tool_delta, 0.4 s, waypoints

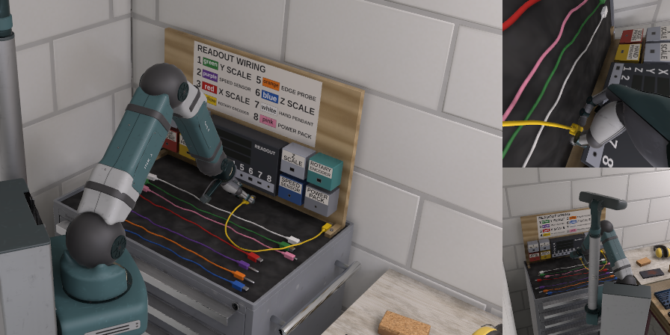R 53 1076 1803, 70 70 16, -36 16 92, 8, tips 13 17 126, 21 40 113, 5 40 64. Base. Camera 1118, 3 48 88, 100 -6 0

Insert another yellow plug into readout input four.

R492584443489504503492t502505500i498497497m500500500 B500500500
